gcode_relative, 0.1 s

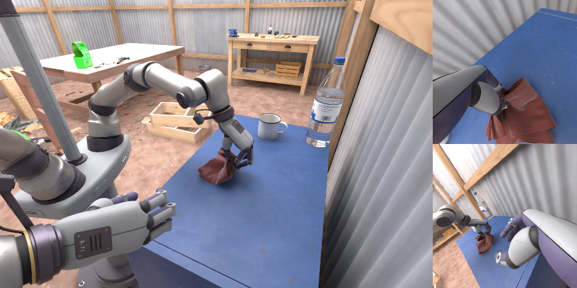R 492 -394 168, -4 88 -48, 100 8 5, 35, tips 16 26 137, 25 77 137, 5 77 137, -14 78 134. L 636 -120 40, -18 6 -98, -93 32 19, 0, tips 11 -49 135, 23 -58 139, 6 -71 138, -12 -56 131. Camera 658 -655 463, -11 83 -54, 99 12 -2

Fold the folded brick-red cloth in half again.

T2 G91 G1 X-3.1 Y3.6 Z6.0 A0.0 B0.0 C-0.5 S0.0
